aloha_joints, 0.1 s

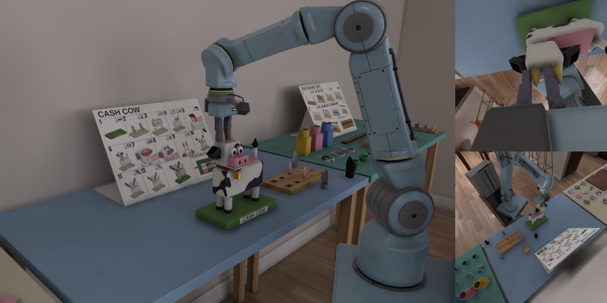R joints -24 13 -31 99 -16 83 -9, 497 -12 235, 0 0 -100, -41 -91 0, 19. Torso joints 404. Base. Camera 191 893 461, 29 -92 -27, -95 -31 2
[-0.419, 0.231, -0.546, 1.728, -0.283, 1.441, -0.152, 0.26, 0.404, 0.000, 0.000, 0.000]

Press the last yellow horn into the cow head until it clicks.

[-0.419, 0.223, -0.545, 1.700, -0.306, 1.484, -0.162, 0.38, 0.404, 0.000, 0.000, 0.000]
